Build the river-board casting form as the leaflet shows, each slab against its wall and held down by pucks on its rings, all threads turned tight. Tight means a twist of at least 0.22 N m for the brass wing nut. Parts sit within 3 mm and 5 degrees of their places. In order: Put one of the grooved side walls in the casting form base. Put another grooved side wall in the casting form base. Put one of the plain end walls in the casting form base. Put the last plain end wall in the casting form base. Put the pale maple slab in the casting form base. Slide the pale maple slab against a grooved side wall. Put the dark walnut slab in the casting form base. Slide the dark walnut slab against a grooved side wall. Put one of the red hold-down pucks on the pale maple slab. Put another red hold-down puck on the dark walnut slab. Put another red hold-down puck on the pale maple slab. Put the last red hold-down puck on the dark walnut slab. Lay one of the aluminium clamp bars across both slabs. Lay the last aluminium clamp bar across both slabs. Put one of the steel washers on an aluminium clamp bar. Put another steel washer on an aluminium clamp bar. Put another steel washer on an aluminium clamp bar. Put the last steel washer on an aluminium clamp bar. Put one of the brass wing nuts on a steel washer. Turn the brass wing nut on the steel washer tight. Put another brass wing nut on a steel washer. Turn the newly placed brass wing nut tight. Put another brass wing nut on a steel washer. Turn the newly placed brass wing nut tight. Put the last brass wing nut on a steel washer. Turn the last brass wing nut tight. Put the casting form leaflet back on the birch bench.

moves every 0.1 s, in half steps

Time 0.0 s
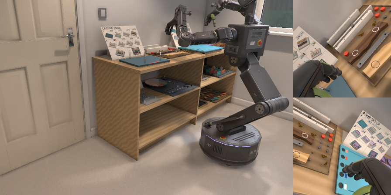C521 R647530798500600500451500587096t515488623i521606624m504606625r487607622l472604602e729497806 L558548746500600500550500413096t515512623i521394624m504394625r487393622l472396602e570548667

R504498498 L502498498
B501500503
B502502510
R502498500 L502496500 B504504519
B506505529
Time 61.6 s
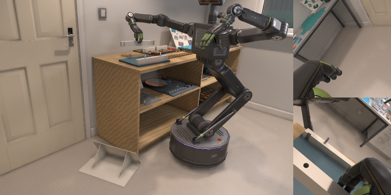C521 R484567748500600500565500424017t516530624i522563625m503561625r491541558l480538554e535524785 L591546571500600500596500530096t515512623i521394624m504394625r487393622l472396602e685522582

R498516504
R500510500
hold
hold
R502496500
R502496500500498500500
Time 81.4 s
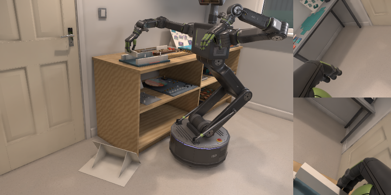C521 R471579705499600500419499441005t515537624i522558625m505557625r491540560l480538554e533528783 L591547571500600500596500530096t515512623i521394624m504394625r487393622l472396602e685522582

R502498504
R501498506
hold
hold
hold
R500502500498494500500
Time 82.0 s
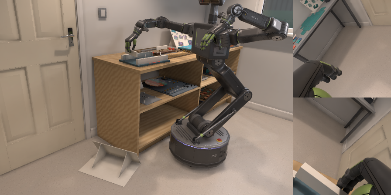C521 R471579706500600500419499441005t515537624i522558625m505557625r491540560l480538554e533528784 L591547571500600500596500530096t515512623i521394624m504394625r487393622l472396602e685522582

R502504498498490502500
R502506500498490502500
R502506500498490502500
R502506500498490502500
R500504500498490502500
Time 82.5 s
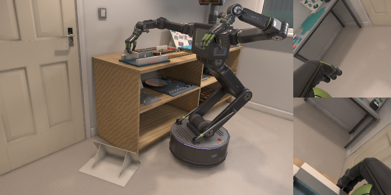C521 R471581705498600498425497434005t515537624i522558625m505557625r491540560l480538554e534530785 L591547571500600500596500530096t515512623i521394624m504394625r487393622l472396602e685522582

R500504500498492500500
R500504500498496500500
hold
R502500502
hold
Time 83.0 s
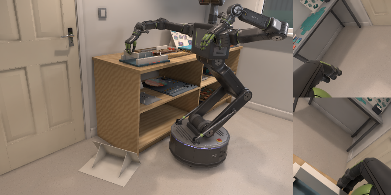C521 R471582705498600496428496431005t515537624i522558625m505557625r491540560l480538554e534531785 L591547571500600500596500530096t515512623i521394624m504394625r487393622l472396602e685522582

hold
R500500502
hold
R500500502502500500500
hold
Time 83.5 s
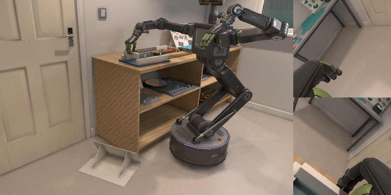C521 R471582705498600497428497431005t515537624i522558625m505557625r491540560l480538554e534531785 L591547571500600500596500530096t515512623i521394624m504394625r487393622l472396602e685522582

hold
hold
R500502502
R500504502
R500506502
R500506502
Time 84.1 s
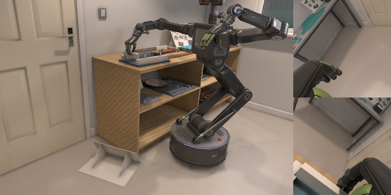C521 R471584705498600498428497431005t515537624i522558625m505557625r491540560l480538554e534532785 L591547571500600500596500530096t515512623i521394624m504394625r487393622l472396602e685522582

R502504500
R502502500
R500500502498500500500
R500498502
hold
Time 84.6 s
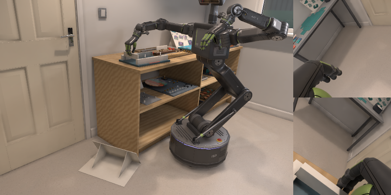C521 R471584705498600497428496431005t515537624i522558625m505557625r491540560l480538554e534532785 L591547571500600500596500530096t515512623i521394624m504394625r487393622l472396602e685522582

hold
hold
R502514500
R502530500
R500534500502502500500
R500526500e498504498
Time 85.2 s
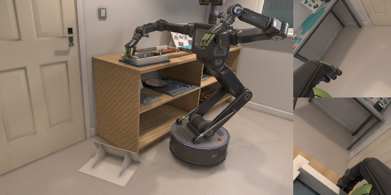C521 R471590705498600498427497431005t515537624i522557625m505557625r491540560l480538554e533534785 L591547571500600500596500530096t515512623i521394624m504394625r487393622l472396602e685522582

R500518500e500502500
R500512502e500504500
R502506502
hold
R500500502
hold
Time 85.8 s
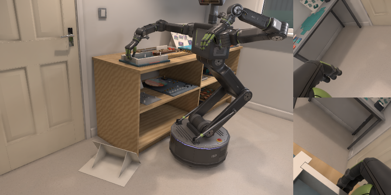C521 R471593705498600498427497431005t515537624i522557625m505557625r491540560l480538554e533535785 L591547571500600500596500530096t515512623i521394624m504394625r487393622l472396602e685522582

Rt504531485i498483493m500483491l500499500
Rt501511496i499494498m500494497l500499500
Rt500499500i500501500m501501500l500501500
Rt500497500i500503500m502503500l500501500
Rt500496500i500505500m500505500
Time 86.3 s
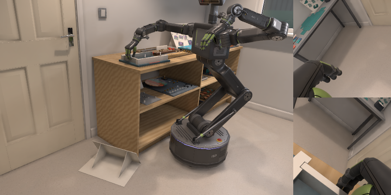C521 R471593705498600498427497431011t515534624i522560626m505559625r490540559l479539554e533535785 L591547571500600500596500530096t515512623i521394624m504394625r487393622l472396602e685522582

Rt500491500i500509500m501509500r500500502l500500502
Ri501507500m501507500r500500504l500500503
Rt500496500i501503500
Ri501500500r500501503l500500503
Rr500500502
Rr500500502
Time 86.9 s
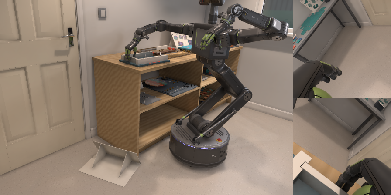C521 R471593705498600498427497431025t515527624i523567626m506567625r491540565l479539559e533535785 L591547571500600500596500530096t515512623i521394624m504394625r487393622l472396602e685522582

Rr499500502l500500501
hold
R500494500t500499500i500501500
R500476500
R502454502
R503434510500502502500
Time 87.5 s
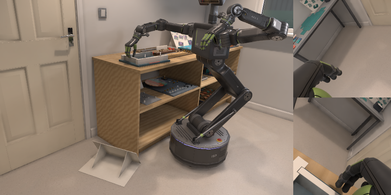C521 R471586705498600498427497432026t515526624i523567626m506567625r490540566l478539559e533533785 L591547571500600500596500530096t515512623i521394624m504394625r487393622l472396602e685522582

R504426523500506500500e514468516
R509450551500514500500e527474533
R513478584500524500500
R517494600500530498500
R517494602500530498500
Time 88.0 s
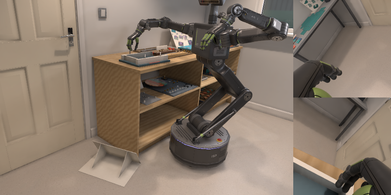C521 R475577724497600498415497447026t515526624i523567626m506567625r490540566l478539559e542530796 L591546571500600500596500530096t515512623i521394624m504394625r487393622l472396602e685522582

R517494600500530498500
R515494598500528500500
R515494598502528500500
R517496600502530498500
R517496600500530498500
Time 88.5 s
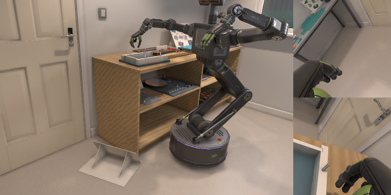C521 R479576752497600499404497473026t515526624i523567626m506567625r490540566l478539559e558534811 L591546571500600500596500530096t515512623i521394624m504394625r487393622l472396602e685522582

R515494598500530498500
R515494598500530498500
R515494598502530498500
R514494594502528498500
R511494586502524500500
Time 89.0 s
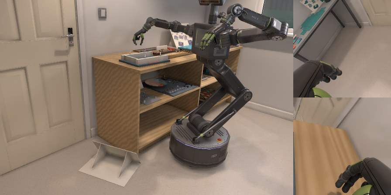C521 R484574779498600499400498500026t515526624i523567626m506567625r490540566l478539559e572539818 L591546571500600500596500530096t515512623i521394624m504394625r487393622l472396602e685522582

R510496572500522500500
R510498557500518500500
R506498539502512498500
R501498524502508498500
R499498510
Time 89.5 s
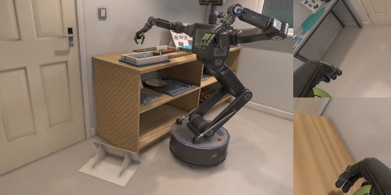C521 R486574792498600500401498513026t515526624i523567626m506567625r490540566l478539559e578541820 L591546571500600500596500530096t515512623i521394624m504394625r487393622l472396602e685522582

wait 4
R498500496
hold
hold
hold
B497499497
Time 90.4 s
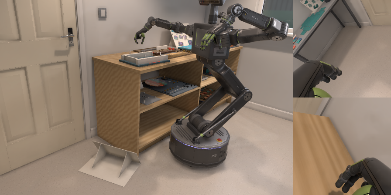C521 R486574791498600500401498513026t515526624i523567626m506567625r490540566l478539559e578541820 L591546571500600500596500530096t515512623i521394624m504394625r487393622l472396602e685522582

B486495488
B471489477
R507496507498500502500 B462486470
B463487470
B473490478
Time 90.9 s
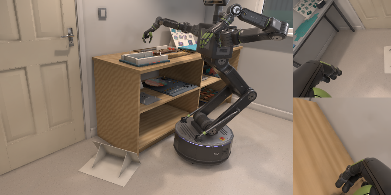C521 R508574812498600500402498521026t515526624i523567626m506567625r490540566l478539559e602542833 L595546585500600500598500522096t515512623i521394624m504394625r487393622l472396602e688522587

B487494490
B492492493
B485482487
B475473480
B471470478
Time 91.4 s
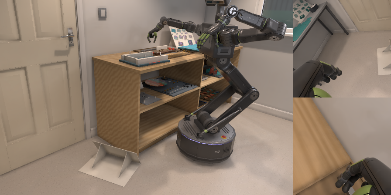C521 R516574823499600501403499525026t515526624i523567626m506567625r490540566l478539559e616541844 L592548591501600501599499517096t515512623i521394624m504394625r487393622l472396602e689522594

B475474481
B485484488
hold
hold
hold
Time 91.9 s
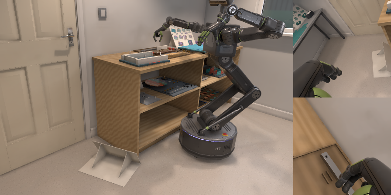C521 R530574841498600500405498530026t515526624i523567626m506567625r490540566l478539559e626541854 L596547606500600500599500512096t515512623i521394624m504394625r487393622l472396602e690522601

hold
hold
hold
hold
hold
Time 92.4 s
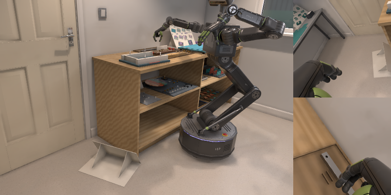C521 R531574842498600500405498530026t515526624i523567626m506567625r490540566l478539559e627541854 L596546607500600500599500513096t515512623i521394624m504394625r487393622l472396602e691522601

hold
hold
R508502523500508500500
R517506548500516500500
R524510573500522500500
